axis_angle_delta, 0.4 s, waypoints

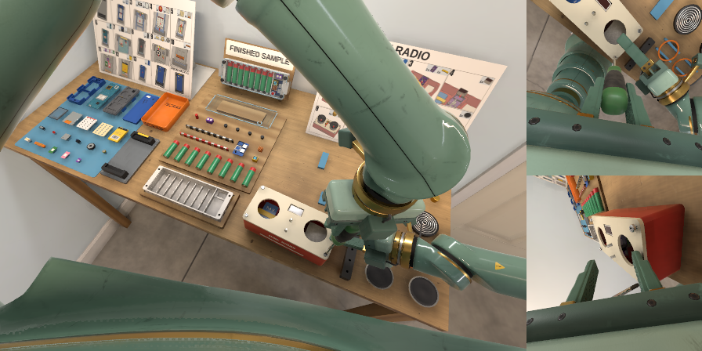R 319 -109 104, 27 87 -42, -13 -40 -91, 49. L 274 -100 244, 0 1 -100, 22 -98 -1, 29. Base. Camera 108 12 638, 52 9 -85, 17 -99 0

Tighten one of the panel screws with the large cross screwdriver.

right position: 0.0 -0.1 -0.3; rotation: -0.73 0.63 -0.26 0.5; gripper: 5.0
left position: -0.1 0.0 -0.4; rotation: 0.09 0.02 -1.00 0.2; gripper: 1.9
base: 0.0 0.0 0.0
